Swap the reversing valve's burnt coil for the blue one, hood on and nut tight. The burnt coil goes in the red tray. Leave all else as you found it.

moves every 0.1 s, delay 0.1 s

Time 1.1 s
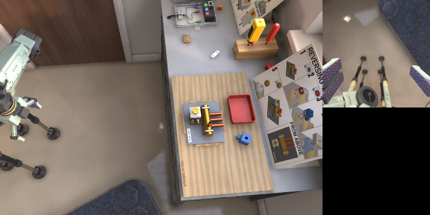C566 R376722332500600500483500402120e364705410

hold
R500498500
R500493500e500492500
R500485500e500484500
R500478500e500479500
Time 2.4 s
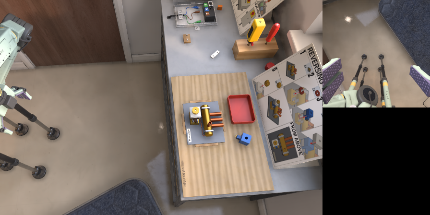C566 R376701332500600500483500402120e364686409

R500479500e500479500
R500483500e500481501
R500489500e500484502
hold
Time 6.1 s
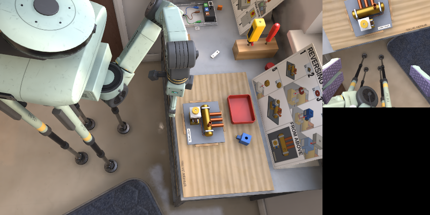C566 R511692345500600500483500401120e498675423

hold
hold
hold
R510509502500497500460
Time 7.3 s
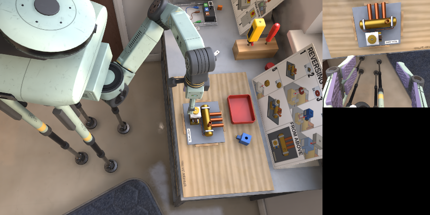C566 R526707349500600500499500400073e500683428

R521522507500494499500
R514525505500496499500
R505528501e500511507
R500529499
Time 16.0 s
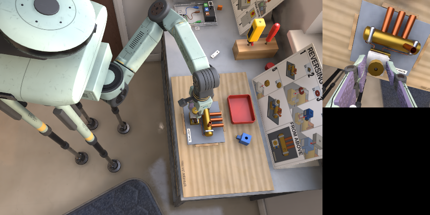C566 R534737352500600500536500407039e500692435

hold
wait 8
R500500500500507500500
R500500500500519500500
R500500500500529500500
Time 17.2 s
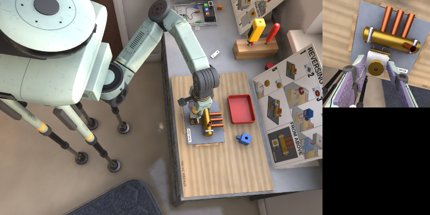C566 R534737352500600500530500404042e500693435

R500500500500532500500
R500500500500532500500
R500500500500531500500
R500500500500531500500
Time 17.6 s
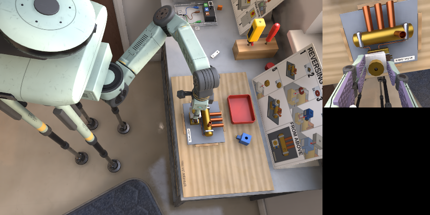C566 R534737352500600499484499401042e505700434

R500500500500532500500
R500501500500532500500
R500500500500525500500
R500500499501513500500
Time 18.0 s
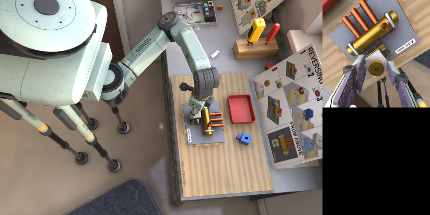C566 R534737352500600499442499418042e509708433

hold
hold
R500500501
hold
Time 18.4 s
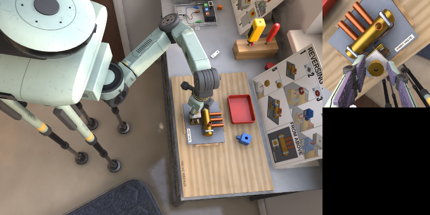C566 R534737352500600500437500422042e510709433

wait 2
R500500500500500500460
R500500500500500500460
R500500500500500500460
R500500500500500500461
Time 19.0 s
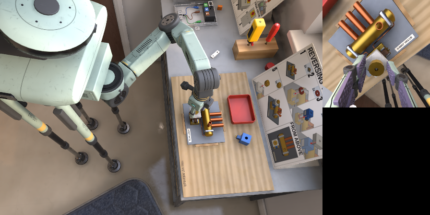C566 R534737352500600500437500422039e510709433

hold
hold
hold
hold
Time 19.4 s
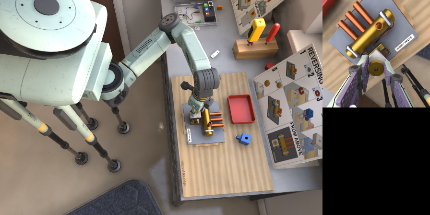C566 R534737352500600500437500422028e510709433

hold
hold
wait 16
R500500500500496500500
R500500500500490500500
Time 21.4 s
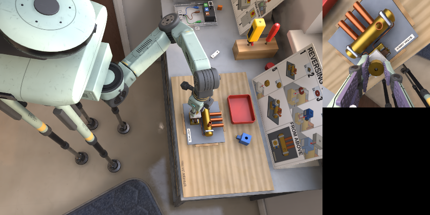C566 R534737352500600500437500422028e510709433

R500500500500485500500
R500500500500484500500
R500500500500484500500
R500500500500484500500
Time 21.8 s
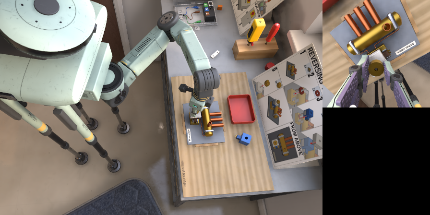C566 R534737352500600500454500411028e509707433

R500500500500484500500
R500500500500484500500
R500500500500483500500
R500500500500484500500
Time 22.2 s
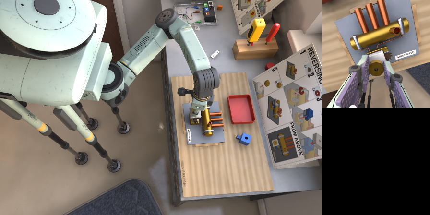C566 R534737352500600500476500403028e507704434

R500500500500484500500
R500500500500484500500
R500500500500484500500
R500500500500484500500
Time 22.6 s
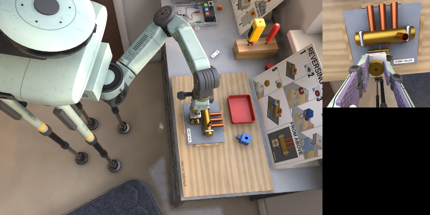C566 R534737352500600500500500400028e505700434

R500500500500484500500
R500500500500484500500
R500500500500484500500
R500500500500484500500
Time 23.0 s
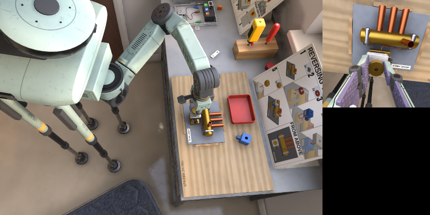C566 R534737352500600500520500402028e503697435

R500500500500488500500
R500500500500494500500
hold
hold
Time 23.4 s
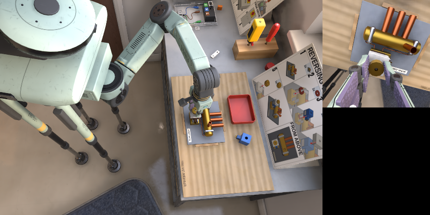C566 R534737352500600500536500407028e502695435

R500500500500500500515
hold
hold
hold
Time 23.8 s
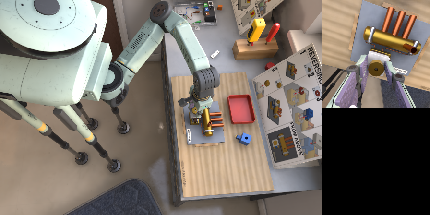C566 R534737352500600500536500407037e502695435

hold
hold
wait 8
R500500500500507500500
R500500500500519500500
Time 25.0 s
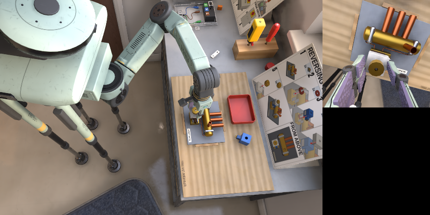C566 R534737353500600500536500407043e502695435

R500500500500528500500
R499500500500532500500
R499500500500532500500
R499500499500532500500
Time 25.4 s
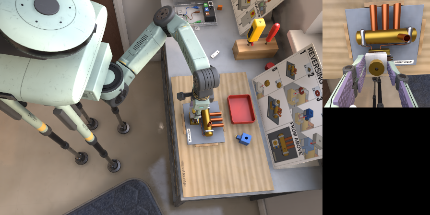C566 R534737353500600499496499400043e505701435

R500500499500532500500
R500501500500532500500
R500500501500532500500
R500500500500525500500
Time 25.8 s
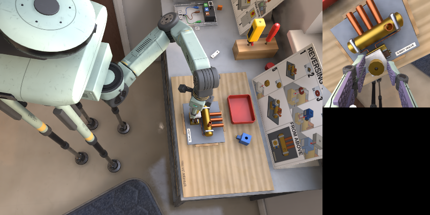C566 R534737352500600499452499413043e509708433

hold
R500500499501503500500
R500500500
hold
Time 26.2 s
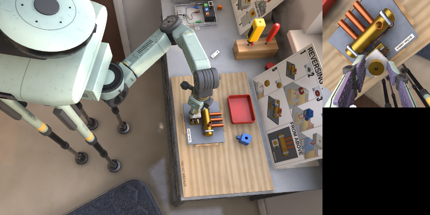C566 R534737352500600500437499422043e511711432

hold
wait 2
R500500500500500500460
R500500500500500500460
R500500500500500500460
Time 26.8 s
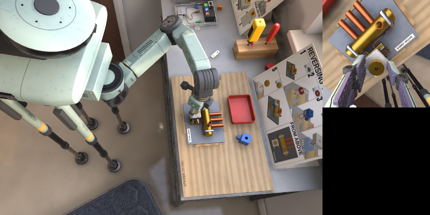C566 R534737352499600500437500422042e511711432

hold
hold
hold
hold
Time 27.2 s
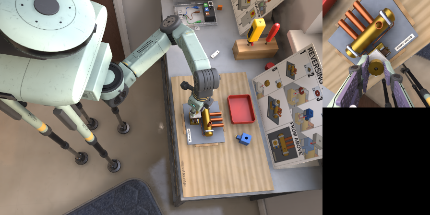C566 R534737352499600500437500422028e511711432

hold
hold
hold
R500500500
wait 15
R500500500500493499500
R500500500500481499500
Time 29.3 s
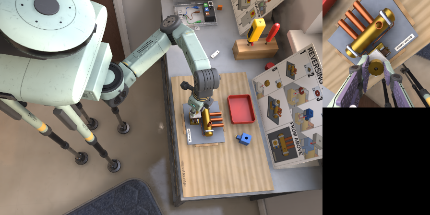C566 R534737352499600500437500422027e511711432

R500500500500472500500
R500500500500468500500
R500500500500467500500
R500500500500468500500
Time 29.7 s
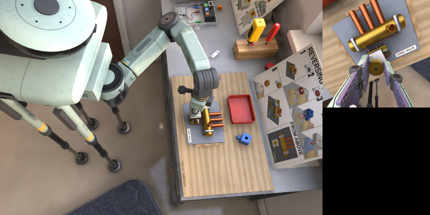C566 R534737352500600500468500405027e509707433

R500500500500468500500
R500500500500468500500
R500500500500467500500
R500500500500468500500
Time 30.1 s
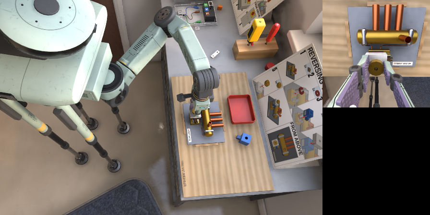C566 R534737352500600500508500400027e505700434

R500500500500468500500
R500500500500468500500
R500500500500475500500
R500500500500487500500
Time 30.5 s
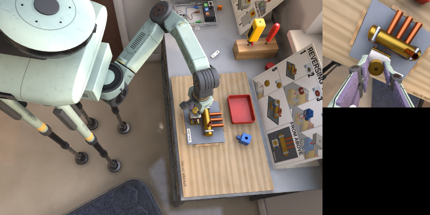C566 R534737352500600500557500418027e501694435

hold
hold
R500500500500500500500
hold
hold
R500499500
hold
R500500500
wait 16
R500500500500500500516
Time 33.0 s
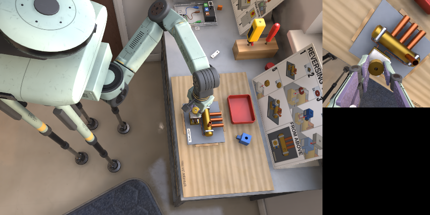C566 R534737352500600500566500425027e500692434

hold
hold
hold
hold
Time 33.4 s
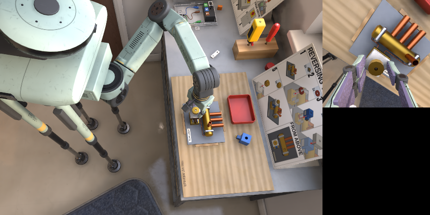C566 R534737352500600500566500425043e500692434

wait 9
R500500500500503500500
R500500500500514500500
R500500500500526500500
R500500500500531500500
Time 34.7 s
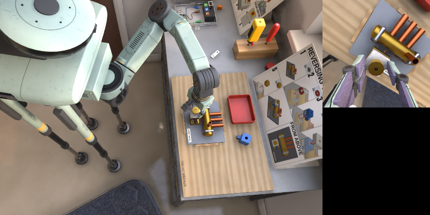C566 R534737352500600500560500420043e501694435

R500500500500532500500
R500500500500531500500
R500500500500532500500
R500500500500532500500
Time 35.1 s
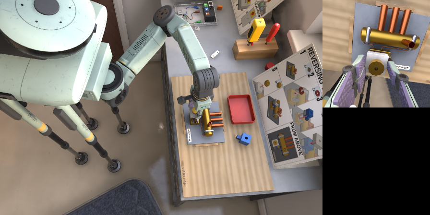C566 R534736352500600500518500402043e505701434

R500500500500532500500
R500501500500529500500
R500500500500518500500
hold
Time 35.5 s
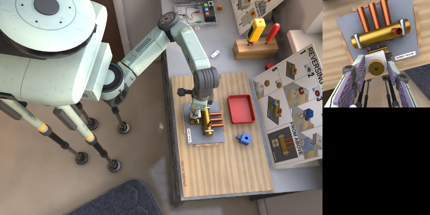C566 R534736352500600499474499403043e509708433

R500500500
hold
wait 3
R499500500500500500460
R499500500500500500460
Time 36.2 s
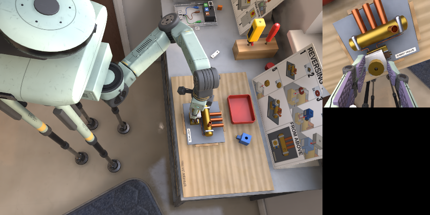C566 R534737352500600499468499405043e510709433

R500500500500500500460
R501500500500500500463
hold
hold
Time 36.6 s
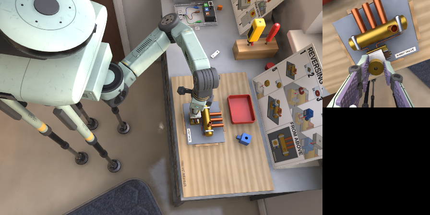C566 R534737352500600500468499405028e510709433

R500500500
hold
hold
hold
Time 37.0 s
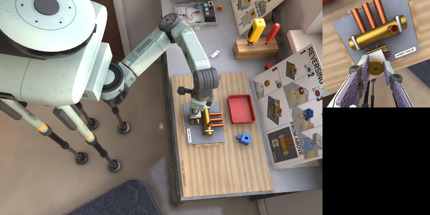C566 R534737352500600500468499405027e510709433

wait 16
R500500500500497499500
R500500500500486500500
R500500500500474500500
R500500500500469500500
R500500500500467500500
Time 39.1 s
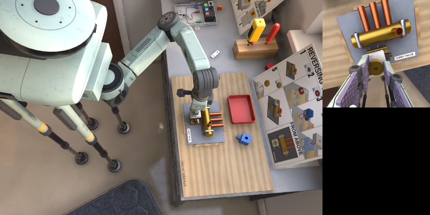C566 R534737352500600499486499401027e509706434

R500500500501467500500
R500500500501468500500
R500500500500468500500
R500500500500468500500
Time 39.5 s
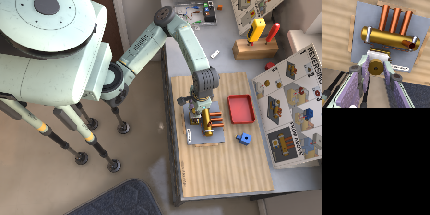C566 R534737352500600500533500406027e505700434

R500500500500471500500
R500500500500482500500
hold
hold
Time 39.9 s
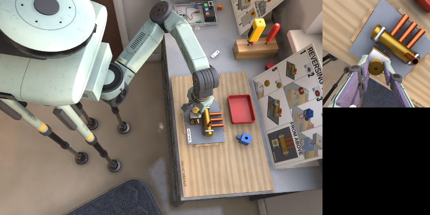C566 R534737352500600500566500425027e502695435

hold
hold
R500499500
hold
hold
R500500500
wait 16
R500500500500500500515
hold
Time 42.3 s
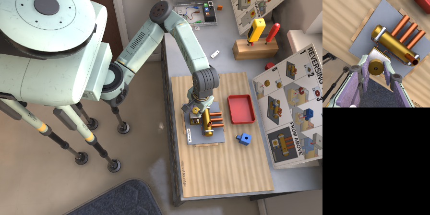C566 R534737352500600500566500425027e502694435

hold
hold
hold
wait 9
R500500500500507500500
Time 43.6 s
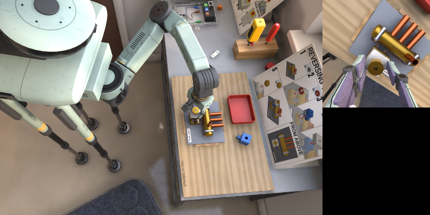C566 R534737352500600500566500425042e502694435

R500500500500519500500
R500500500500529500500
R500500500500532500500
R500500500500532500500
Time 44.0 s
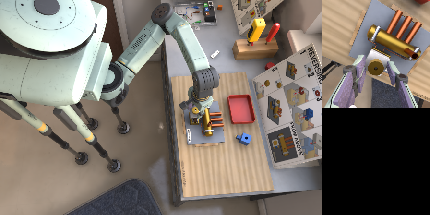C566 R534736352500600500547500412042e504698435

R500500500500532500500
R500500501500532500500
R500501500500532500500
R500500500500532500500
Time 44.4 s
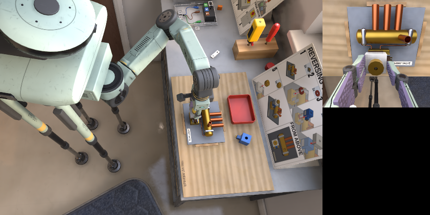C566 R534736352500600499502499400042e508706434

R500500500501525500500
R501500500501513500500
R500500500500503500500
hold
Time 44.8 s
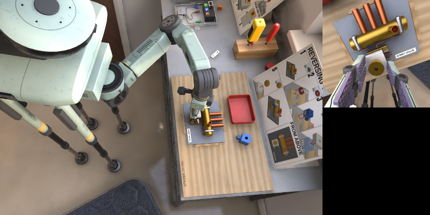C566 R534737352500600500468500405042e511711432

hold
hold
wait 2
R500500500500500500460
R500500500500500500460
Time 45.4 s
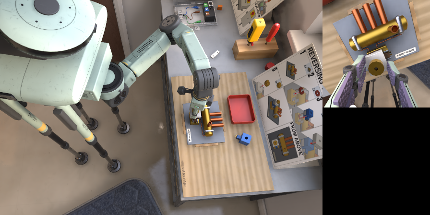C566 R534736352500600499468499405042e511711433

R500500500500500500460
hold
hold
hold
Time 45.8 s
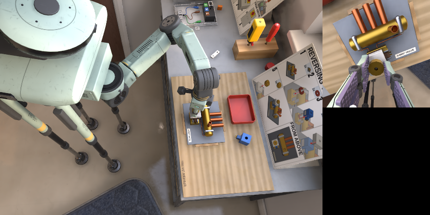C566 R534736352500600499468499405028e511711433

hold
hold
hold
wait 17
R501500500500493500500
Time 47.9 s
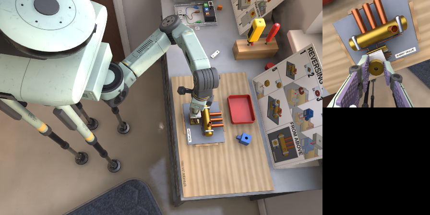C566 R534737352500600499468499405027e511711433

R501500500500481500500
R500500500500471500500
R500500500500467500500
R500500500500468500500
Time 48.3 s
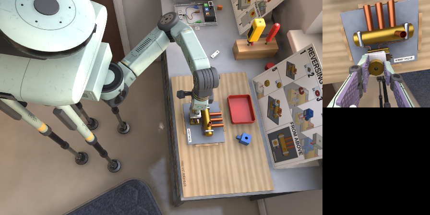C566 R534737352500600499491499400027e509708433

R500500500500468500500
R500500500500468500500
R500500500500468500500
R500500500500468500500
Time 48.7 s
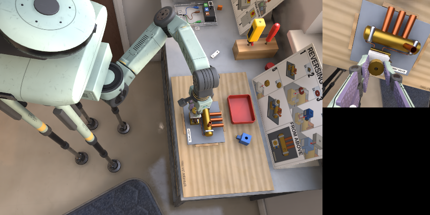C566 R534736352500600499542499409027e505701434

R500500500500475500500
R500500500500487500500
hold
hold
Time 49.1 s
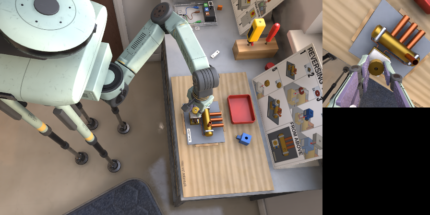C566 R534736352500600499566499425027e503697435

hold
hold
R500499500
hold
R500500500
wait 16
R500500500500500500515
hold
hold
hold
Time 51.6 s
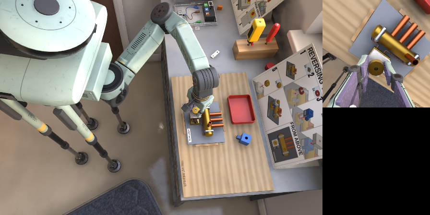C566 R534737352500600499566499425033e503697435

hold
hold
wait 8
R500500500500504500500
R500500500500515500500
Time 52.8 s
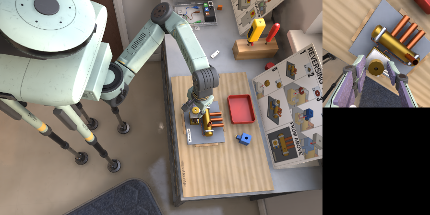C566 R534736352500600499566499425042e503697435

R500500500500526500500
R500500500500531500500
R500500500500532500500
R500500500500532500500
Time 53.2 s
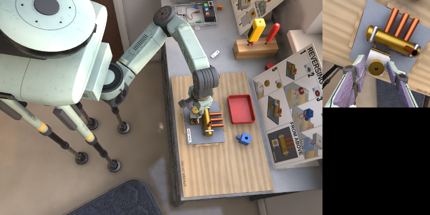C566 R534736352500600499539499408042e506702435

R500500499500532500500
R500500499500532500500
R500500500500532500500
R500501500500528500500
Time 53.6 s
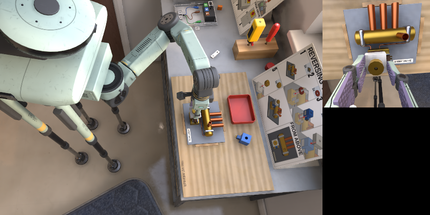C566 R534736352500600499500499400042e510709433

R500500500500516500500
R500500500
hold
hold
